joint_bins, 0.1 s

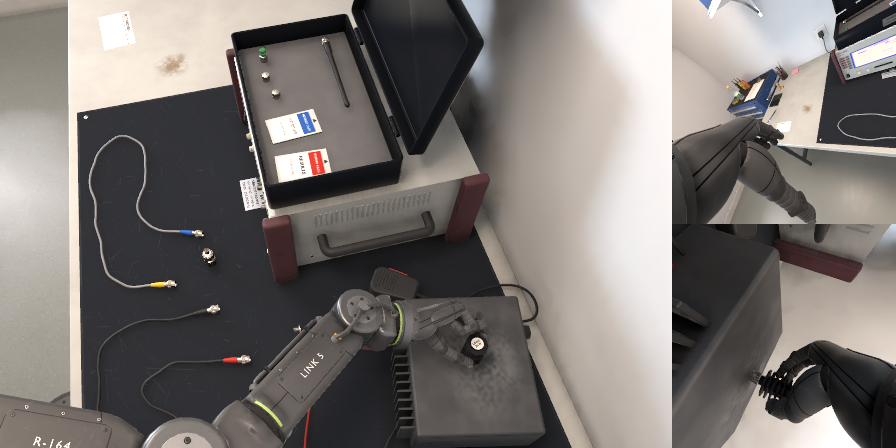R joints 40 64 -53 64 -2 -47 21, 542 -692 142, -7 -90 -43, 100 -7 0, 27, tips 13 19 105, 20 59 105, 6 59 105, -8 35 47, -18 35 43. L joints 3 108 17 133 89 -66 51, 416 297 378, 0 0 -100, -100 0 0, 81, tips 13 10 103, 18 -89 104, 3 -89 105, -11 -90 102, -24 -88 86. Torso joints 831. Camera 193 -669 969, 44 27 -85, 52 -86 -1

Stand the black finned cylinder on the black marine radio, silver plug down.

128 128 128 128 128 128 129 40 128 128 128 128 128 128 128 128 128 128 128 128 128 128 128 128 128 128 128 128 128 128 255 128 128 128 128 128 128 128 128 128 128 128 128 128 128 128 128
